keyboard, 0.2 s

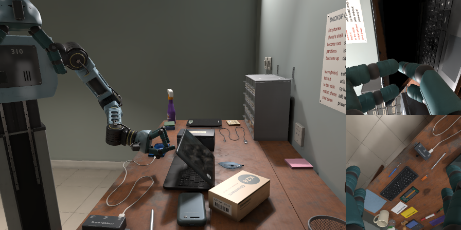R -304 7 513, 0 100 0, 81 0 58, 112, tips 19 -66 131, 19 66 131, -19 66 131, -19 -66 131. L -20 315 851, 96 21 -16, -21 98 4, 0, tips 1 -1 133, 19 -13 105, -19 -13 106, -19 13 106. Camera 416, -1 22 97, 100 4 0

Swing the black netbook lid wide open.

L> d2 s1
